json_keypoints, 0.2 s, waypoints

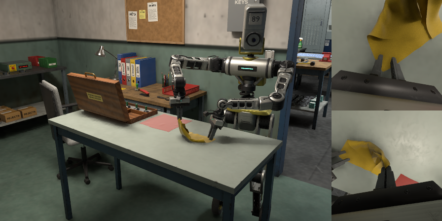R 514 -277 129, 0 0 -100, 57 -82 0, 2. L 453 -107 16, 18 -25 -95, -82 -57 0, 22. Base. Camera 1953 414 680, -84 -45 -30, -47 88 -1
{"right": {"points": [514.1, -277.5, 248.7, 507.9, -268.3, 128.7, 520.5, -286.3, 128.6]}, "left": {"points": [431.4, -76.5, 129.7, 435.4, -118.7, 15.5, 470.3, -94.5, 15.7]}, "base": [0.0, 0.0, 0.000]}

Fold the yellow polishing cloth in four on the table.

{"right": {"points": [513.2, -258.3, 248.2, 507.0, -249.2, 128.3, 519.2, -266.6, 128.2]}, "left": {"points": [428.2, -53.6, 120.5, 431.4, -93.7, 5.5, 466.1, -69.5, 5.8]}}
